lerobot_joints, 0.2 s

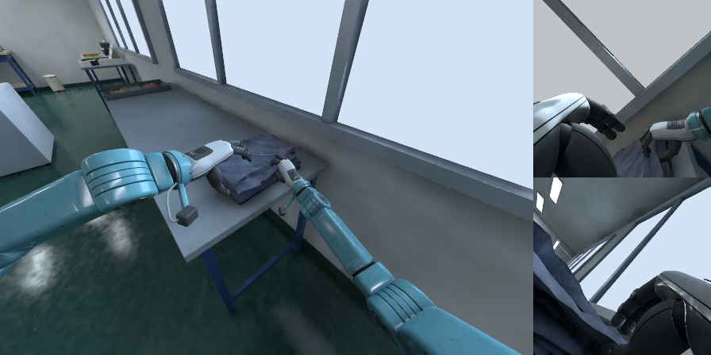R joints 44 5 -29 69 -34 1 53, 725 -33 81, 78 38 -50, 45 22 87, 22, tips 15 29 124, 21 66 125, 4 66 125. L joints 73 47 -56 134 35 -61 49, 518 71 223, 44 -31 -85, -69 48 -53, 83, tips 15 3 124, 21 -96 126, 4 -96 125. Torso joints 226. Base. Head 0 40. Camera 187 0 489, 77 0 -64, 0 -100 0
{"right_j1.pos": 44.3, "right_j2.pos": 5.0, "right_j3.pos": -29.2, "right_j4.pos": 69.4, "right_j5.pos": -34.0, "right_j6.pos": 0.7, "right_j7.pos": 53.3, "right_grip.pos": 23, "right_thumb_x.pos": 15.2, "right_thumb_y.pos": 29.0, "right_thumb_z.pos": 124.1, "right_index_x.pos": 20.9, "right_index_y.pos": 66.2, "right_index_z.pos": 125.3, "right_middle_x.pos": 4.5, "right_middle_y.pos": 66.3, "right_middle_z.pos": 125.1, "left_j1.pos": 73.5, "left_j2.pos": 47.0, "left_j3.pos": -56.3, "left_j4.pos": 133.7, "left_j5.pos": 35.1, "left_j6.pos": -61.1, "left_j7.pos": 48.8, "left_grip.pos": 87, "left_thumb_x.pos": 15.0, "left_thumb_y.pos": 2.7, "left_thumb_z.pos": 124.4, "left_index_x.pos": 21.3, "left_index_y.pos": -95.8, "left_index_z.pos": 125.6, "left_middle_x.pos": 3.9, "left_middle_y.pos": -95.7, "left_middle_z.pos": 125.2, "t1.pos": 225.9, "forward.pos": 0.0, "left.pos": 0.0, "turn_left.pos": 0.0, "pan.pos": 0.0, "tilt.pos": 40.0}

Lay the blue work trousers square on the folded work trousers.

{"right_j1.pos": 44.6, "right_j2.pos": 3.6, "right_j3.pos": -28.1, "right_j4.pos": 67.7, "right_j5.pos": -34.6, "right_j6.pos": 1.7, "right_j7.pos": 52.5, "right_grip.pos": 1, "right_thumb_x.pos": 16.2, "right_thumb_y.pos": 44.2, "right_thumb_z.pos": 119.6, "right_index_x.pos": 20.9, "right_index_y.pos": 55.5, "right_index_z.pos": 122.2, "right_middle_x.pos": 4.4, "right_middle_y.pos": 60.7, "right_middle_z.pos": 123.1, "left_j1.pos": 73.5, "left_j2.pos": 47.0, "left_j3.pos": -56.3, "left_j4.pos": 133.8, "left_j5.pos": 35.1, "left_j6.pos": -61.2, "left_j7.pos": 48.8, "left_grip.pos": 87, "left_thumb_x.pos": 15.1, "left_thumb_y.pos": 2.7, "left_thumb_z.pos": 124.3, "left_index_x.pos": 21.3, "left_index_y.pos": -96.1, "left_index_z.pos": 125.5, "left_middle_x.pos": 4.0, "left_middle_y.pos": -95.9, "left_middle_z.pos": 125.2, "t1.pos": 225.8, "forward.pos": 0.1, "left.pos": 0.0, "turn_left.pos": 0.0, "pan.pos": 0.0, "tilt.pos": 40.0}
